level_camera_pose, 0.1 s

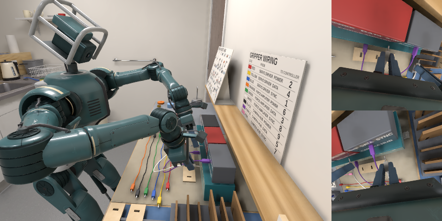R 77 393 519, 41 88 24, -9 30 -95, 11. L 113 393 649, 32 88 -36, -9 -34 -93, 11. Base. Camera 506, 0 36 93, 100 1 0
R519598380541588524491530405011 L528598412532588464491466407011 B500500500

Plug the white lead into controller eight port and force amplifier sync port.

R520605382542588524491530405000 L528598412532588465491466407000
